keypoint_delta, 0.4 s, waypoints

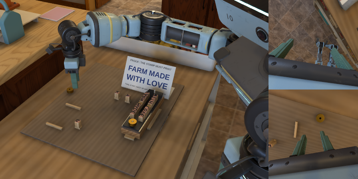R -217 654 937, 1 100 -1, -5 1 100, 40. L 166 408 234, 0 100 0, -23 0 97, 110. Base. Camera 737, 1 59 81, 100 -2 0

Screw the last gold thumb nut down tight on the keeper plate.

R466541529506501502487501500 L500500500 B500500500
